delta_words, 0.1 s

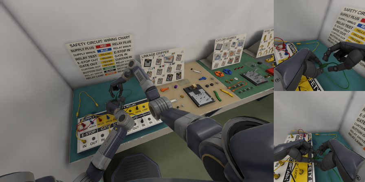R -141 554 397, -7 85 -53, -99 0 13, 24, tips 15 27 125, 24 66 125, 6 66 125, -10 40 66, -21 39 60. L -149 580 373, 8 57 82, 100 0 -10, 2, tips 13 -34 124, 16 -57 125, 7 -45 63, -10 -43 56, -22 -42 51. Base. Head -11 52. Camera 708, 0 78 62, 100 0 0

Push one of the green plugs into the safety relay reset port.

R down 11 near 4 tipaway 0 close 9t500506500i500495500m500495500r500500500l500500500 L right 0 close 2t502490497i501507498m500501500r500501500l500500500 B500500500 E500500
